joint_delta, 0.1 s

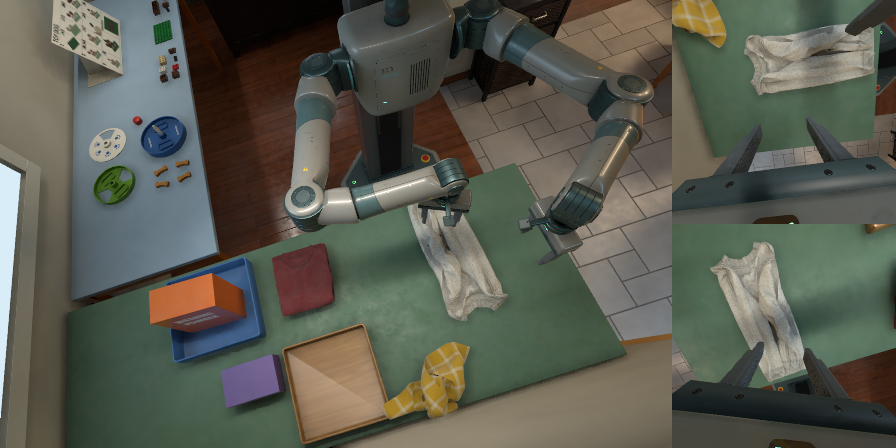R joints 95 23 -89 110 94 -91 115, 530 -39 201, 1 0 -100, -45 -89 0, 73. L joints 93 27 -83 80 92 -99 -35, 693 153 243, -1 0 -100, -100 -2 1, 82. Torso joints 687. Base. Camera 898 -292 1244, -40 -4 -91, 27 95 -16

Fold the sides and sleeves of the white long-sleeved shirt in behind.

R485500491559486513635495 L489466496462485515494492 B500500500
